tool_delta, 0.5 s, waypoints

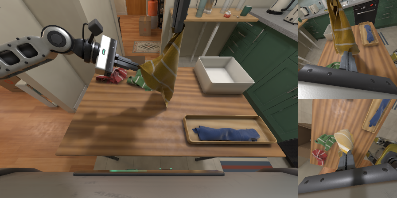R 79 107 327, 0 100 0, 52 0 -86, 2. L -53 226 308, 87 48 14, -9 42 -90, 2. Base. Head 0 54. Camera 1339, 0 81 58, 100 0 0

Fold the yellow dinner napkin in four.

R506505527500500476498 L522489477485477484501
